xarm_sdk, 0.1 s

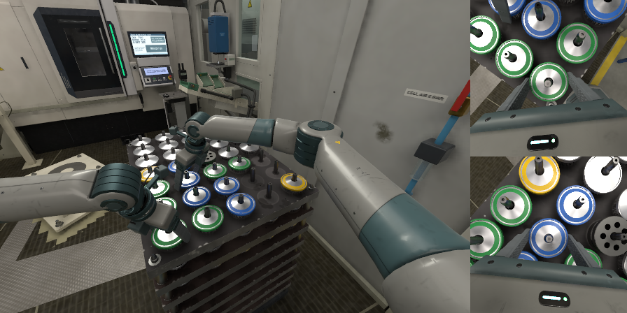R 766 -5 80, 23 24 -94, 72 -70 0, 96. L 535 59 81, 29 -19 -94, -56 -83 0, 97. Base. Camera 144 -24 558, 82 -23 -53, -27 -96 0
right.set_servo_cartesian([766.4, -4.9, 80.2, -179.9, -19.8, 45.9])
right.set_gripper_position(639)
left.set_servo_cartesian([534.7, 58.6, 80.9, -179.9, -20.2, -33.9])
left.set_gripper_position(643)
base.move(0.0, 0.0, 0.0)

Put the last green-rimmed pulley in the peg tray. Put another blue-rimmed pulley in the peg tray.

right.set_servo_cartesian([766.4, -5.3, 79.0, -179.8, -19.8, 45.8])
right.set_gripper_position(731)
left.set_servo_cartesian([534.5, 58.3, 80.0, -180.0, -20.1, -33.9])
left.set_gripper_position(736)
